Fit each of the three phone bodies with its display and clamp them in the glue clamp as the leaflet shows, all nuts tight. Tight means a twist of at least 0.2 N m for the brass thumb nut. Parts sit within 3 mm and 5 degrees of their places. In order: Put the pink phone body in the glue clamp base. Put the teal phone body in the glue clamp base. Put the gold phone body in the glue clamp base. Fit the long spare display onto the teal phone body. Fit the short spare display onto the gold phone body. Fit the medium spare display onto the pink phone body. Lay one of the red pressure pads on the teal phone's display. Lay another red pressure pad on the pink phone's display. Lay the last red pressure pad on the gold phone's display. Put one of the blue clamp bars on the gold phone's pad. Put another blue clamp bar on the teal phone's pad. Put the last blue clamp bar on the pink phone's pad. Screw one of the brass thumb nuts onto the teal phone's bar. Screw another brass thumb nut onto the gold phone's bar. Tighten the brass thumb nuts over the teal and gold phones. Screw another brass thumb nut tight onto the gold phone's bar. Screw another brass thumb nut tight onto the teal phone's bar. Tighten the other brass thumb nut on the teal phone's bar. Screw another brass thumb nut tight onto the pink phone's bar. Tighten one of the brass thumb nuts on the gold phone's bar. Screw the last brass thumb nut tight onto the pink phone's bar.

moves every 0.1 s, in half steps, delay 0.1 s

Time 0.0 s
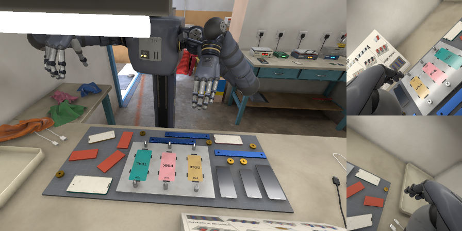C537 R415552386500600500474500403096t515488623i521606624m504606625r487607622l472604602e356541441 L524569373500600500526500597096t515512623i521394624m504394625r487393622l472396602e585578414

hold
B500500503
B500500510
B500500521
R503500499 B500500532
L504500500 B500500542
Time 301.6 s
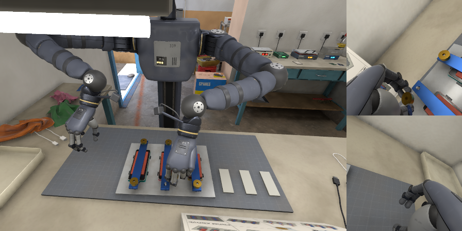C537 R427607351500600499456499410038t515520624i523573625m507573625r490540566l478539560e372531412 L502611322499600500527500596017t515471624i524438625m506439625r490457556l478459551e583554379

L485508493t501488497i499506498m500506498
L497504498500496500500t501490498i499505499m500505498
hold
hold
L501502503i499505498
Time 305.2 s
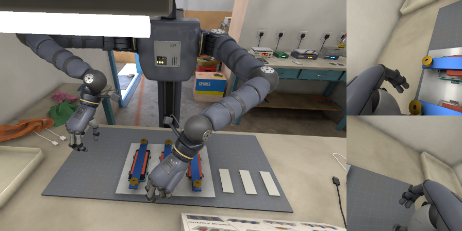C537 R427607351500600499456499410038t515520624i523573625m507573625r490540566l478539560e372531412 L494616313497600498575503566049t514490624i523426626m506426625r490460561l479461555e577556377

L474496496497484501500t502491500r500500502l500500502e480496494
L473496504500484500500t506489500r500500502e483498496
R499502502 L477498514500484500500t509490500r500500502l500500502e489494495
L482500521500484500500t513492500r500500502e497494498
L487500527500484500500t515497501r500500502l501500502e506494502
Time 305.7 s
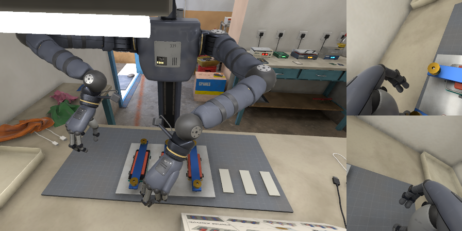C537 R427607351500600500456500410038t515520624i523573625m507573625r490540566l478539560e372531412 L490616312498600497565504576036t506476622i523425626m506426625r490460564l478461558e573554376

R499498502500500500500 L501500529500484500500t514505502
L519502519500484500500t507509502
L525496509499484502500t500507501
L525498502500484500500t495503501
R500500500 L522498495500484500500t492501500
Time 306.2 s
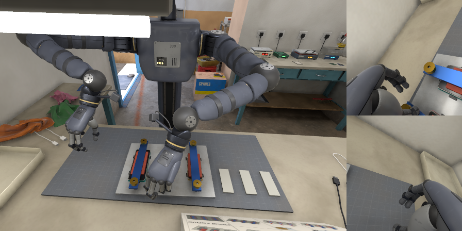C537 R427607351500600500456500410038t515520624i523573625m507573625r490540566l478539560e372531412 L492616317498600497554504584040t522481624i523425626m506426625r490460566l479461560e576553376

L523498486500484500500t491500500
L523500479500484500500t490499500
L518502471500484500500t490496499
L508502469500486500500t492491499
L494500475500486500500t496490499
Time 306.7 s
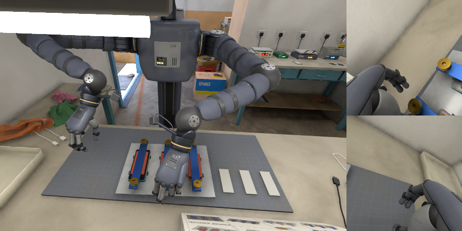C537 R427607351500600500456500410038t515520624i523573625m507573625r490540566l478539560e372531412 L497616313498600497541504591046t511486625i523425626m506426625r490460566l479461560e578553377

L487500483500486500500t500493499
L482500491498486499500t502496500
L481500497498486499500t504499500
L481500504500484500500t505501500
L481500512500484500500t507503501
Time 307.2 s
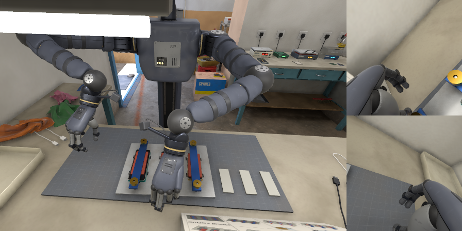C537 R427607351500600500456500410038t515520624i523573625m507573625r490540566l478539560e372531412 L494616310499600496528504596035t508475623i523425626m506426625r490460566l479461560e572554375

L484502521500486500500t508505501e489494498
L493502526500486500500t508508502
L506502528500484500500t506511502
L517502525500484500500t502512502
L525502516501484498500t499511501
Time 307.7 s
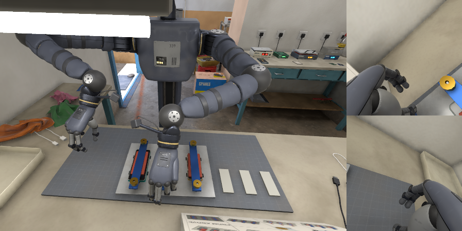C537 R427607351500600500456500410038t515520624i523573625m507573625r490540566l478539560e372531412 L492615314499600496515504599036t521476624i523425626m506426625r490460566l479461560e569554375

L530502509501484498500t496508500
L528502501500486500500t495503500
L527502491500486500500t494500500
L521502485500486500500t495497500
L516500479500484500500t496494499
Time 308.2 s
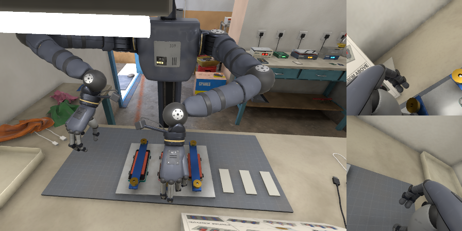C537 R427607351500600500456500410038t515520624i523573625m507573625r490540566l478539560e372531412 L499616315500600496501504600049t516489625i523425626m506426625r490460566l479461560e572554376

L505500477500484500500t498493499
L497500479500486500500t501493499
L487500483500486500500t503494500
L481498488500486500500t504495500
L476498497500484500500t506496500
